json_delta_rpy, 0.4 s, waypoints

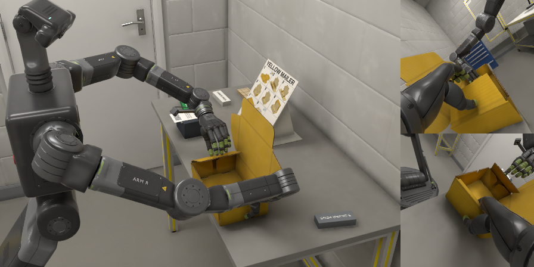R 533 -150 818, -3 5 -100, -40 92 6, 2, tips 21 54 117, 21 74 128, 2 66 126, -16 60 126, -31 93 108. L 496 76 932, 3 -56 -83, -4 83 -56, 63, tips 15 -9 125, 21 -87 126, 4 -87 125, -12 -88 122, -28 -89 109. Base. Camera 76 -1186 1802, 24 82 -51, 95 -30 -3

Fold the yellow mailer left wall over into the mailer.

{"right": {"position": {"x": -1.9, "y": -3.4, "z": -14.3}, "rotation": {"roll": -0.6, "pitch": -0.2, "yaw": -0.3}, "grip": 0.00, "thumb": {"thumb_x": 2.6, "thumb_y": 25.3, "thumb_z": -20.5}, "index": {"index_x": 0.1, "index_y": -3.2, "index_z": 0.1}, "middle": {"middle_x": 1.0, "middle_y": -9.9, "middle_z": -2.5}, "ring": {"ring_x": 0.7, "ring_y": -2.8, "ring_z": -1.0}, "little": {"little_x": 0.4, "little_y": 1.2, "little_z": -0.5}}, "left": {"position": {"x": 2.9, "y": 10.7, "z": -14.0}, "rotation": {"roll": 5.6, "pitch": 0.3, "yaw": 0.0}, "grip": 0.39, "thumb": {"thumb_x": 0.1, "thumb_y": -11.4, "thumb_z": 0.0}, "index": {"index_x": 0.0, "index_y": 15.2, "index_z": 0.1}, "middle": {"middle_x": 0.0, "middle_y": 12.9, "middle_z": 0.1}, "ring": {"ring_x": 0.0, "ring_y": 14.5, "ring_z": 0.0}, "little": {"little_x": 0.1, "little_y": 14.0, "little_z": 0.3}}}
